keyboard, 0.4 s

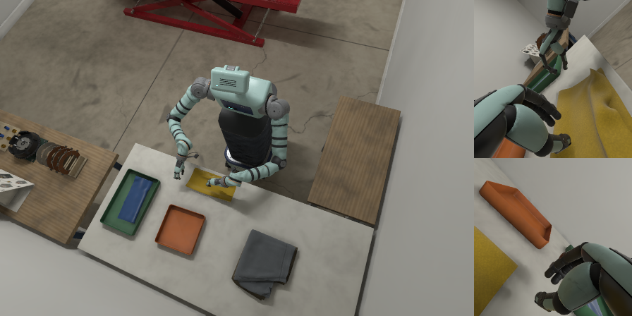R -497 1519 481, -14 95 -29, -41 -33 -85, 22, tips 13 22 104, 18 57 105, 3 57 105. L -295 1520 421, -32 95 0, 95 32 -1, 22, tips 13 -22 104, 18 -57 105, 4 -57 105. Base. Camera 1580, -9 93 36, 99 10 0

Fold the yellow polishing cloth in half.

R> a1 w1 x1 L> a1 w1 x1 B 14 28 0.0
